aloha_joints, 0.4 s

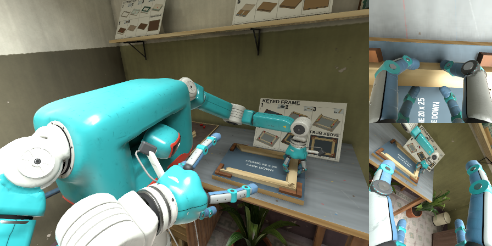R joints 25 46 -6 140 95 -58 73, 330 -109 387, 19 95 -24, 98 -17 7, 126, tips 0 -73 123, 72 0 123, 0 72 123, -72 0 123. L joints 29 51 -22 76 -124 92 -32, 468 474 49, -1 0 -100, 74 -67 -1, 49, tips 0 29 122, 31 0 122, 0 -34 123, -30 0 122. Torso joints 573. Base. Camera 448 -380 620, -49 78 -39, 86 51 -8
[0.509, 0.888, -0.388, 1.322, -2.157, 1.607, -0.555, 0.39, 0.000, 0.029, 0.122, 0.031, 0.000, 0.122, 0.000, -0.034, 0.123, -0.030, 0.000, 0.122, 0.429, 0.809, -0.111, 2.439, 1.654, -1.015, 1.269, 1.00, 0.000, -0.073, 0.123, 0.072, 0.000, 0.123, 0.000, 0.072, 0.123, -0.072, 0.000, 0.123, 0.573, 0.000, 0.000, 0.000]

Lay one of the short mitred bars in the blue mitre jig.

[0.510, 0.887, -0.389, 1.321, -2.158, 1.604, -0.557, 0.46, 0.000, 0.034, 0.123, 0.035, 0.000, 0.123, 0.000, -0.039, 0.124, -0.035, 0.000, 0.122, 0.429, 0.809, -0.111, 2.439, 1.655, -1.015, 1.269, 1.00, 0.000, -0.073, 0.123, 0.072, 0.000, 0.123, 0.000, 0.072, 0.123, -0.072, 0.000, 0.123, 0.573, 0.000, 0.000, 0.000]
